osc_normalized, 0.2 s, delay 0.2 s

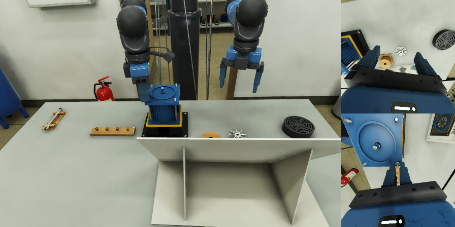R 512 -133 170, 0 0 -100, 99 15 0, 14. L 460 171 169, 0 0 -100, 34 94 0, 94. Camera 1042 -4 525, -78 -7 -63, -5 100 -6

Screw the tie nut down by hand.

[0.007, 0.005, -0.003, 0.000, 0.000, 0.310, 0.70, 0.000, 0.000, 0.000, 0.000, 0.000, 0.000, -1.00]
